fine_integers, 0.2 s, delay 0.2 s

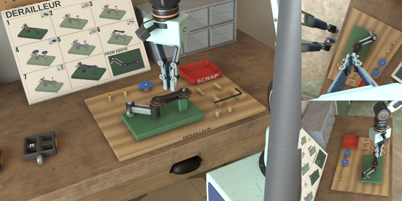R 428 80 1017, 0 1 -100, 79 62 1, 6. Base. Camera -425 452 1555, 79 -29 -53, -40 -91 -9
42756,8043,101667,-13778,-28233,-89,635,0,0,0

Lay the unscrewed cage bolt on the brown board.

41393,3831,101735,-23710,-20598,-24,0,0,-11,-2
